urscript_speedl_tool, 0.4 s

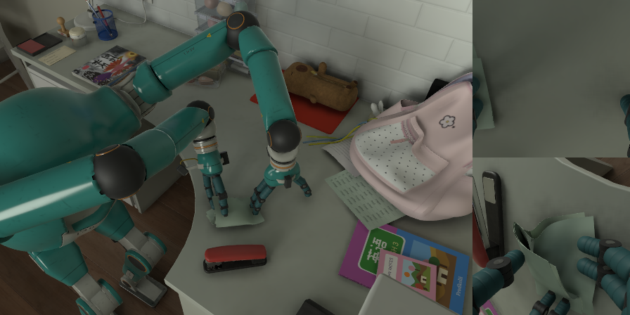R -44 788 574, 21 82 -54, -29 57 77, 49, tips 0 -34 146, 12 32 146, -12 32 146. L 113 808 608, 5 100 2, 96 -6 27, 126, tips 0 75 145, 12 -74 147, -12 -74 147. Camera 829, 0 73 69, 100 1 0

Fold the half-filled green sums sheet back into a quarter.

speedl(in_tool([0.000, -0.001, 0.017, 0.05, 0.00, 0.00]), a=5) # right
rq_move(153) # right
set_thumb([0.000, 0.000, 0.000]) # right
set_index([0.000, 0.000, 0.000]) # right
set_middle([0.000, 0.000, 0.000]) # right
speedl(in_tool([0.000, 0.000, 0.000, 0.00, 0.00, 0.00]), a=5) # left
rq_move(1) # left
set_thumb([0.000, 0.000, 0.000]) # left
set_index([0.000, 0.000, 0.000]) # left
set_middle([0.000, 0.000, 0.000]) # left
